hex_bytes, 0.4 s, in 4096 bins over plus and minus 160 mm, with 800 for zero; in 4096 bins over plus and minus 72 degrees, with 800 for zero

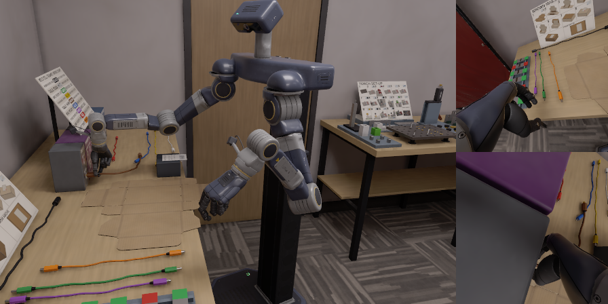R -564 612 1352, -7 90 -42, -6 42 91, 11, tips 11 34 124, 24 61 126, 5 59 126, -10 41 57, -22 41 52. L -28 491 833, -11 98 18, 84 0 54, 29, tips 15 -25 124, 24 -69 126, 6 -69 125, -10 -40 66, -22 -39 59. Base. Camera 667, 1 35 94, 100 -2 0

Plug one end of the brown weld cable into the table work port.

7F780880A800800800FFF8008008008008008008008008008008008008008008007FC7FD802800800800B26800800800800800800800800800800800800800800800802800801
